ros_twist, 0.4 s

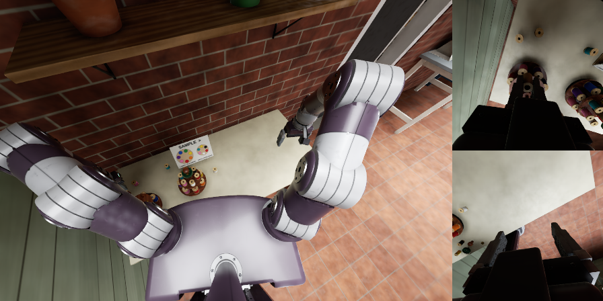R 385 -339 1132, 0 0 -100, 0 -100 0, 94. L 282 472 993, 1 1 -100, 55 -84 0, 20. Base. Camera 9 -5 1742, 51 -5 -86, -10 -100 0

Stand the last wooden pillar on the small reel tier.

right_twist: {linear: {x: 0.000, y: -0.001, z: 0.000}, angular: {x: 0.00, y: 0.00, z: 0.00}}
right_gripper: {position: 0.094}
left_twist: {linear: {x: -0.117, y: -0.111, z: 0.129}, angular: {x: 0.00, y: 0.00, z: 0.00}}
left_gripper: {position: 0.011}
cmd_vel: {linear: {x: 0.000, y: 0.000}, angular: {z: 0.000}}
